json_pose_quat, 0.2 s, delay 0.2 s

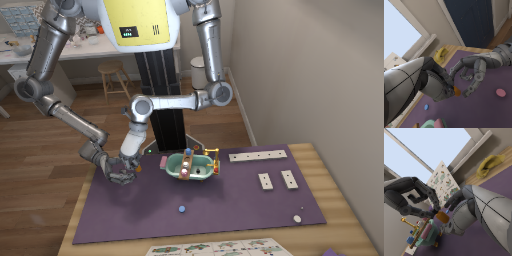R 497 -82 107, 0 100 -9, 100 0 0, 45, tips 14 20 134, 26 81 136, 6 81 136, -11 44 71. L 496 -65 146, 0 0 -100, -90 44 0, 7, tips 16 -37 135, 26 -60 135, 7 -60 135, -12 -46 60. Base. Camera 947 163 780, -69 1 -72, 6 100 -5
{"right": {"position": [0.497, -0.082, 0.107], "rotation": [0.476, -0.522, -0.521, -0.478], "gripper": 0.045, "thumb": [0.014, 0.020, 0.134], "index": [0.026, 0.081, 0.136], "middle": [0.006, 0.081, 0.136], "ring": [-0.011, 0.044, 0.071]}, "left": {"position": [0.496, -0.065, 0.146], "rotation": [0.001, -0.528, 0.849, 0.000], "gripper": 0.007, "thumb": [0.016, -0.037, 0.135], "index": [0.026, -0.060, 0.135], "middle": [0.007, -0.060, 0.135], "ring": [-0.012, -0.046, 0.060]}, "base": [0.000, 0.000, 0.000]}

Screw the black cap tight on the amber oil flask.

{"right": {"position": [0.497, -0.069, 0.106], "rotation": [0.477, -0.521, -0.521, -0.479]}, "left": {"position": [0.496, -0.065, 0.147], "gripper": 0.000, "thumb": [0.013, -0.047, 0.131], "index": [0.024, -0.056, 0.134], "middle": [0.007, -0.054, 0.133]}}
